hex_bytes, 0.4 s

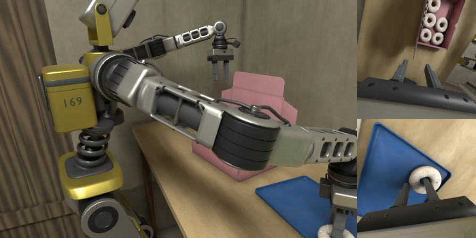R 346 443 475, 0 100 0, -44 -1 -90, 39. L 178 191 1110, 1 99 -15, -86 -7 -50, 44. Base. Camera 477, -2 32 95, 100 5 0

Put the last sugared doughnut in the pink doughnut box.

7FD7FC87F800800800A5D80080080080080080099A800800800
